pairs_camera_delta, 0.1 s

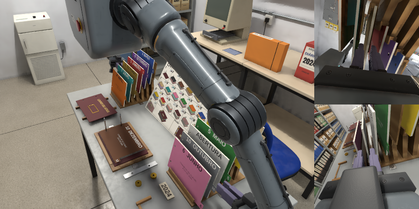R 213 269 739, -50 -37 78, 86 -9 51, 17. L -215 -216 1429, 45 61 -65, 86 -9 50, 17. Base. Camera 773, 0 -82 -57

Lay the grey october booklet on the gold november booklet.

R: position x=+0 y=+0 z=+0 | L: position x=+0 y=+1 z=+0 rotation rx=+0.1 ry=+0.0 rz=+0.0 grip=-17 | base forward=+0 left=+0 turn_left=+0.0
